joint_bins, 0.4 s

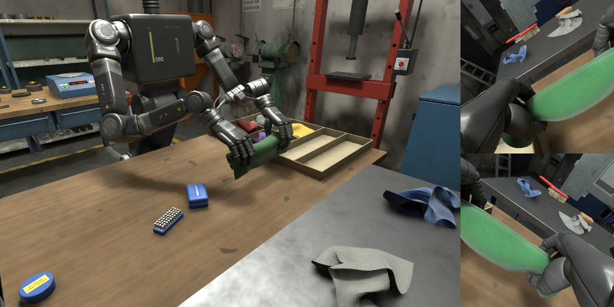R joints 28 14 -32 96 11 -68 33, 549 -87 903, 15 17 -97, 98 7 17, 23, tips 15 28 124, 21 66 125, 4 65 125, -13 60 122, -28 62 109. L joints 28 14 -31 95 11 -66 33, 555 76 902, 16 -16 -97, -98 7 -17, 22, tips 15 -29 124, 21 -66 125, 4 -66 125, -13 -62 122, -28 -64 109. Torso joints 370. Base. Camera 1051 -647 1272, -64 64 -42, 71 70 -2

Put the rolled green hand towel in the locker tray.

127 130 129 129 130 129 127 57 128 128 128 128 128 128 128 128 128 128 128 128 128 128 128 129 126 127 127 126 127 129 55 128 128 128 128 128 128 128 128 128 128 128 128 128 128 128 128 128 204 128
